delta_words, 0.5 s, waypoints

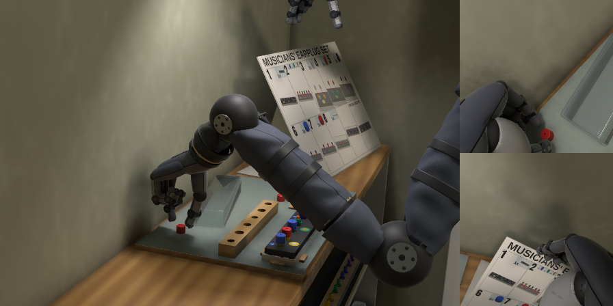R 174 102 1406, 0 100 0, -74 0 68, 96, tips 15 -12 123, 21 106 124, 4 106 125, -13 107 122, -28 104 102. L -72 408 1069, -4 100 3, 81 5 -58, 11, tips 15 -29 124, 15 -66 125, 7 -43 74, -10 -40 66, -21 -39 59. Camera 446, 1 27 96, 100 -3 0

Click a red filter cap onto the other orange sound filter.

R right 0 L down 11 away 1 close 1t500499500i500500500m500500500r500500500l500500500
